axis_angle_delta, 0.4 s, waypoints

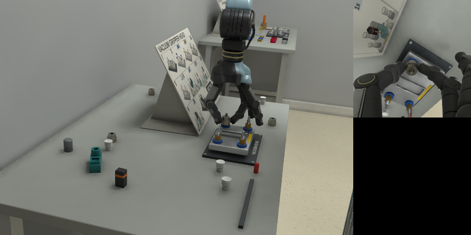R 363 33 65, 0 0 -100, -80 -60 0, 25, tips 0 -26 175, 30 95 176, 0 22 177, -30 95 177. Base. Camera 50 1141 488, 37 -86 -35, -91 -41 5

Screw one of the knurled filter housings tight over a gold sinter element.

position: 0.1 0.0 0.0; rotation: 0.00 0.00 1.00 43.6; gripper: 2.4; thumb: 0.0 0.1 0.0; index: 0.0 0.0 0.0; middle: 0.0 -0.1 0.0; ring: 0.0 0.0 0.0
base: 0.0 0.0 0.0
